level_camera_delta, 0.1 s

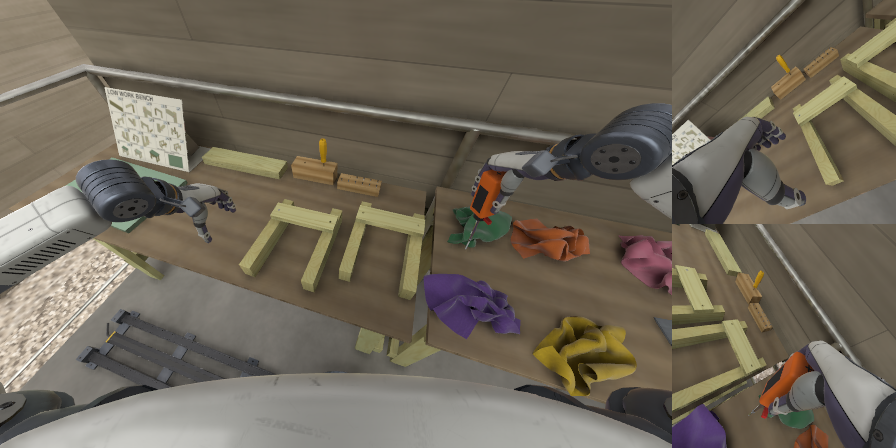R 330 355 353, 0 100 0, -26 0 96, 39, tips 11 15 128, 20 70 129, 2 68 125, -10 42 58, -22 41 53. L -286 431 344, 0 100 0, -26 0 -97, 82, tips 15 2 124, 21 -95 126, 4 -96 125, -12 -96 122, -27 -92 108. Base. Head 0 52. Camera 684, 0 79 62, 100 0 0

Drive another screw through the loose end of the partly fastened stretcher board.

R500499500500500500485t500521499i500492499m501485494r500500500l500500500 L500500500500500500501i500500500m500500500r500500500l499496498 B485452443 E499500
